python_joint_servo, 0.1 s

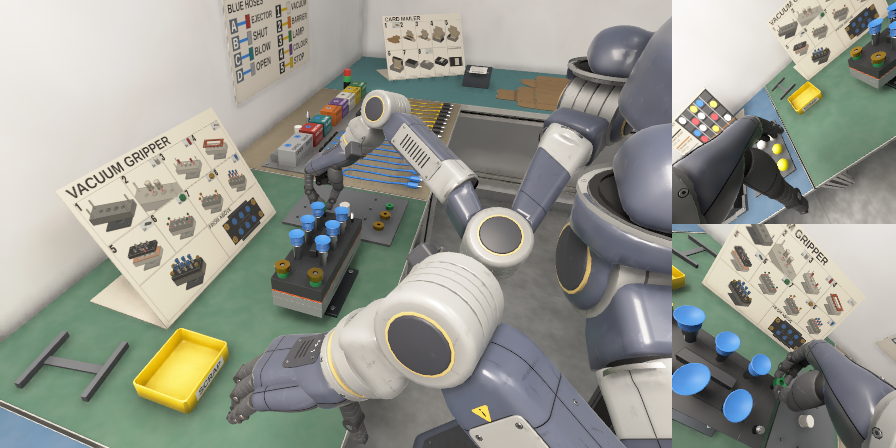R joints -62 62 72 103 -44 -80 -33, 526 -104 941, 0 0 -100, 100 7 0, 5, tips 15 37 124, 24 58 125, 6 56 125, -9 40 60, -21 40 54. L joints -74 -65 113 130 74 -87 14, 335 357 999, 0 0 -100, -100 0 0, 96, tips 15 12 123, 21 -106 124, 4 -106 125, -13 -107 122, -28 -104 102. Torso joints 556. Base. Camera 210 572 1411, 32 -75 -57, -92 -40 0
right.servo_j([-1.083, 1.091, 1.265, 1.794, -0.770, -1.404, -0.584])
right.gripper.move(0.005)
right.move_thumb(0.015, 0.037, 0.124)
right.move_index(0.024, 0.058, 0.125)
right.move_middle(0.006, 0.056, 0.125)
right.move_ring(-0.009, 0.040, 0.060)
right.move_little(-0.021, 0.040, 0.054)
left.servo_j([-1.286, -1.133, 1.976, 2.276, 1.286, -1.526, 0.248])
left.gripper.move(0.096)
left.move_thumb(0.015, 0.012, 0.123)
left.move_index(0.021, -0.106, 0.124)
left.move_middle(0.004, -0.106, 0.125)
left.move_ring(-0.013, -0.107, 0.122)
left.move_little(-0.028, -0.104, 0.102)
torso.move(0.556)
base.move(0.000, 0.000, 0.000)

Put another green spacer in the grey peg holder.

right.servo_j([-1.075, 1.107, 1.247, 1.796, -0.786, -1.421, -0.586])
right.gripper.move(0.000)
right.move_thumb(0.016, 0.044, 0.122)
right.move_index(0.023, 0.056, 0.125)
right.move_middle(0.006, 0.053, 0.124)
right.move_ring(-0.009, 0.041, 0.058)
right.move_little(-0.021, 0.040, 0.053)
